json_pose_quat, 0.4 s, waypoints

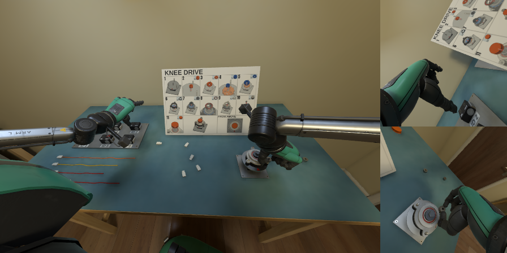R 438 -110 68, -2 0 -100, 51 -86 -1, 4, tips 16 33 106, 18 59 107, 6 46 63, -10 42 56, -22 42 51. L 459 435 132, 63 32 -70, -77 24 -59, 69, tips 15 12 123, 15 -101 125, 7 -43 75, -10 -40 66, -21 -39 60. Base. Head 22 36. Camera 135 32 451, 67 30 -68, 37 -93 -5
{"right": {"position": [0.438, -0.110, 0.068], "rotation": [0.002, -0.964, -0.265, 0.008], "gripper": 0.004, "thumb": [0.016, 0.033, 0.106], "index": [0.018, 0.059, 0.107], "middle": [0.006, 0.046, 0.063], "ring": [-0.010, 0.042, 0.056], "little": [-0.022, 0.042, 0.051]}, "left": {"position": [0.459, 0.435, 0.132], "rotation": [0.373, -0.611, 0.692, -0.095], "gripper": 0.069, "thumb": [0.015, 0.012, 0.123], "index": [0.015, -0.101, 0.125], "middle": [0.007, -0.043, 0.075], "ring": [-0.010, -0.040, 0.066], "little": [-0.021, -0.039, 0.060]}, "base": [0.000, 0.000, 0.000], "head": [0.384, 0.627]}

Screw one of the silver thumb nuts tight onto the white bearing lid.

{"right": {"position": [0.438, -0.110, 0.067], "gripper": 0.000, "thumb": [0.019, 0.039, 0.103], "index": [0.019, 0.052, 0.104], "middle": [0.006, 0.045, 0.063], "ring": [-0.010, 0.043, 0.056], "little": [-0.021, 0.041, 0.051]}, "left": {"position": [0.459, 0.436, 0.132], "gripper": 0.070, "index": [0.015, -0.105, 0.124]}}
